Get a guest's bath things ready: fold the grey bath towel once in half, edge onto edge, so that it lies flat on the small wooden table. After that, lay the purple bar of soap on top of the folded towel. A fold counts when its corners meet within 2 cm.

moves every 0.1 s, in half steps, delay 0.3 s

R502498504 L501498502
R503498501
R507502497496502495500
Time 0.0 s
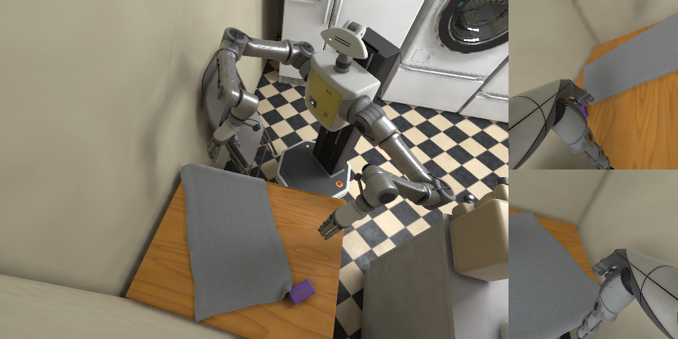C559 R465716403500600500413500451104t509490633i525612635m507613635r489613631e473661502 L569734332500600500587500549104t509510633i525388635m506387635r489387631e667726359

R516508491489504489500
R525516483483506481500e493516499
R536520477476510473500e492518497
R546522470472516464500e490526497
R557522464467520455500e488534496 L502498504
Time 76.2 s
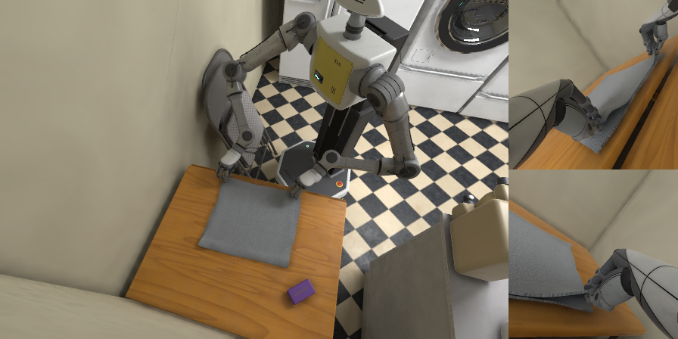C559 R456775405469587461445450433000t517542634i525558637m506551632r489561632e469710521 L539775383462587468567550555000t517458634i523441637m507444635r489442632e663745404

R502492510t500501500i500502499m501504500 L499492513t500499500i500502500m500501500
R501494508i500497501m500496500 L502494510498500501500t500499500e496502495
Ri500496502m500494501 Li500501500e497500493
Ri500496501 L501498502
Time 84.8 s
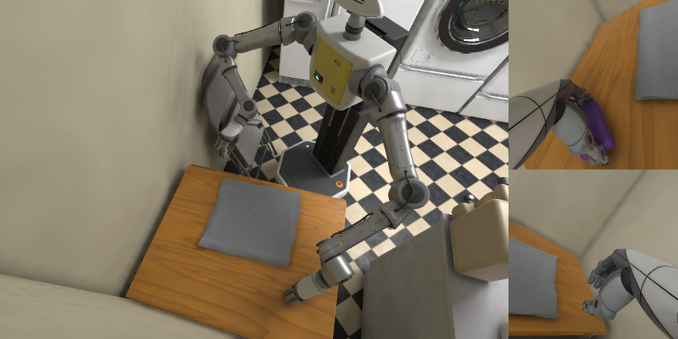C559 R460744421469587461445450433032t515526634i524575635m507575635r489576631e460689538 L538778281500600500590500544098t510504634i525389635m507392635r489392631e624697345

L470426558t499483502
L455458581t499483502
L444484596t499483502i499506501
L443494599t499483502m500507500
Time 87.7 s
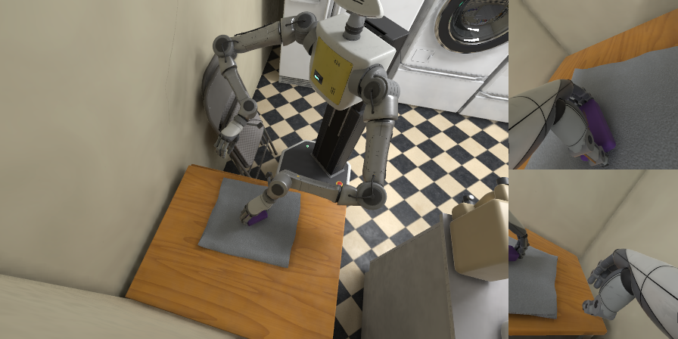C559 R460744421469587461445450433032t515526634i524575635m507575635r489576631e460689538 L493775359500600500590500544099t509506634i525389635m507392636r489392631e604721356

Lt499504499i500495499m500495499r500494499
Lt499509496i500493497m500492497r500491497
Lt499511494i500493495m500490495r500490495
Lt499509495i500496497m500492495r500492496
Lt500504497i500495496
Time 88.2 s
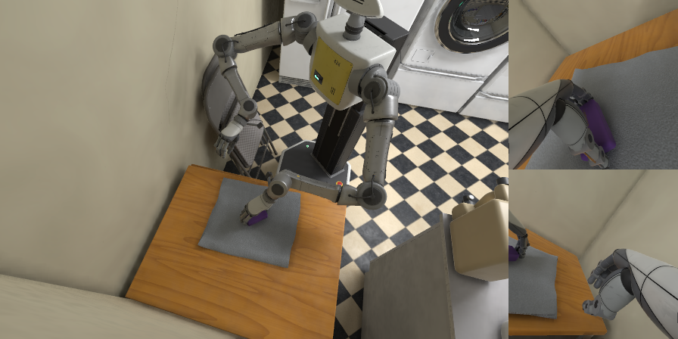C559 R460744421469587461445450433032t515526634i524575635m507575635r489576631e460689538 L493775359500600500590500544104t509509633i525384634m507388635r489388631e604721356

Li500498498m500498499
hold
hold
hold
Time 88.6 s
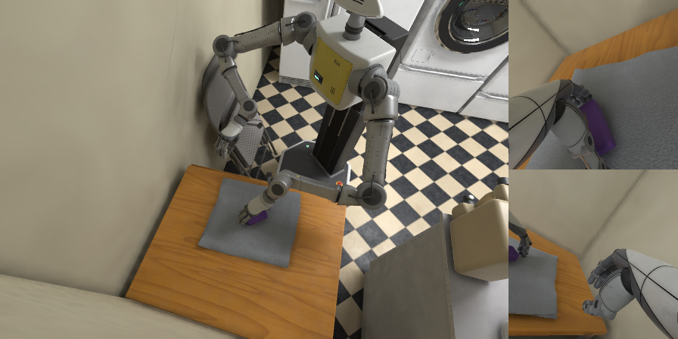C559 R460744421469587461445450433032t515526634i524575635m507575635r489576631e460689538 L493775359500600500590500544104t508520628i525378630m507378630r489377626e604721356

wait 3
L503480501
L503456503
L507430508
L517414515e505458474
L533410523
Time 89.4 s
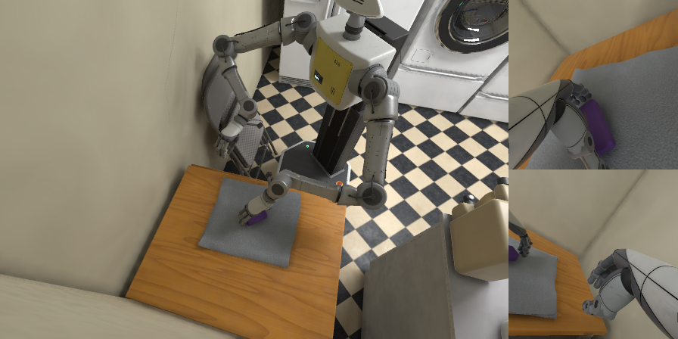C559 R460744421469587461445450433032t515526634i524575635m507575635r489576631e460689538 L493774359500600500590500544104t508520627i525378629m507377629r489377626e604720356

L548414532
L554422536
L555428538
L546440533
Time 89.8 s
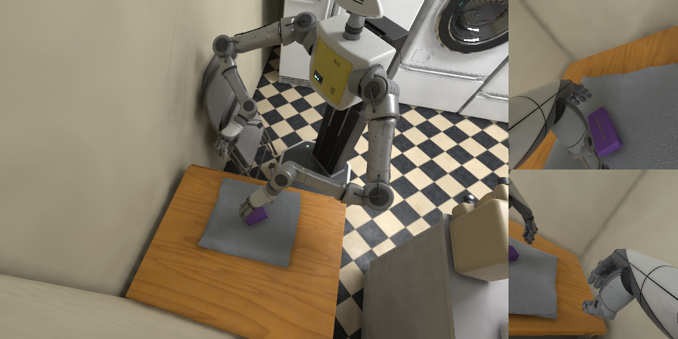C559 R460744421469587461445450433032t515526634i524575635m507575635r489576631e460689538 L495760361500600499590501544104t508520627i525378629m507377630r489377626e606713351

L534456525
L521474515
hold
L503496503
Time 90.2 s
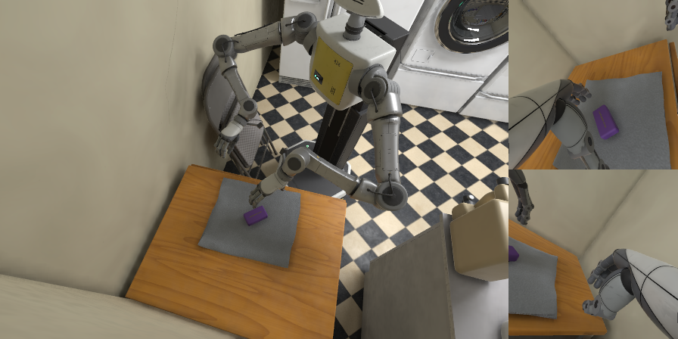C559 R460744421469587461445450433032t515526634i524575635m507575635r489576631e460689538 L507743368499600499590501545104t508520627i525378629m507377630r489377626e612706348

hold
hold
hold
L501498502
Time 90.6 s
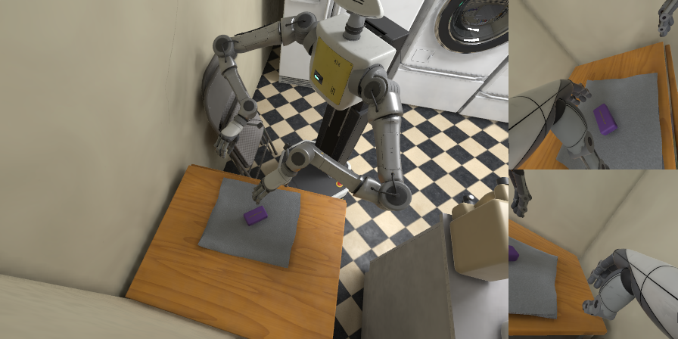C559 R460744421469587461445450433032t515526634i524575635m507575635r489576631e460689538 L510740370500600499590500544104t508520627i525378629m507377630r489377626e614705347

hold
hold
hold
hold
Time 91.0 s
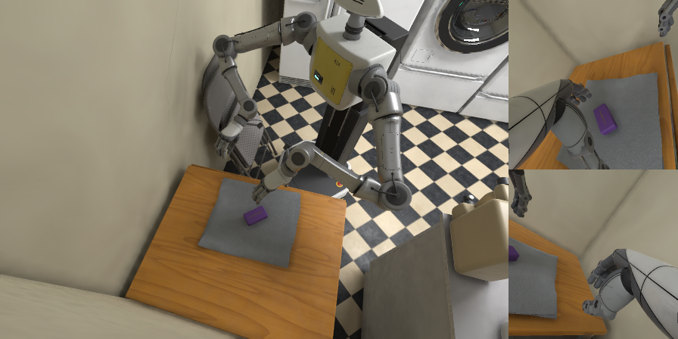C559 R460744421469587461445450433032t515526634i524575635m507575635r489576631e460689538 L510740370500600500590500544104t508520627i525378629m507377630r489377626e614704347

hold
hold
hold
hold
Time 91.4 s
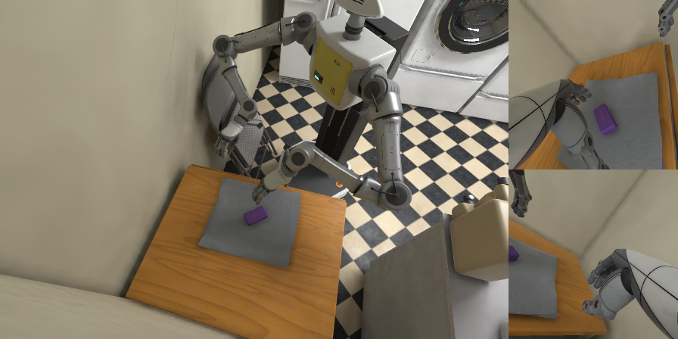C559 R460744421469587461445450433032t515526634i524575635m507575635r489576631e460689538 L510740370500600500590500544104t508520627i525378629m507377630r489377626e614704347

done
